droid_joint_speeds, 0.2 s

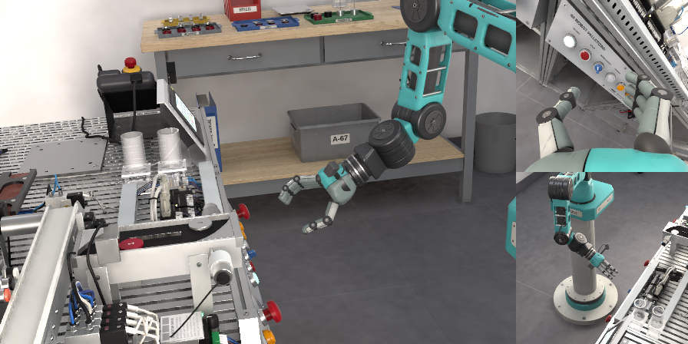R joints 70 69 110 -57 -16 -35, 420 -367 794, 85 1 -52, 39 -68 62, 62, tips 0 -39 122, 19 37 123, 0 38 124, -19 37 123. Camera 628 811 1345, -11 -93 -36, -99 14 -7

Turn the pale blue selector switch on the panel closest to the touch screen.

done
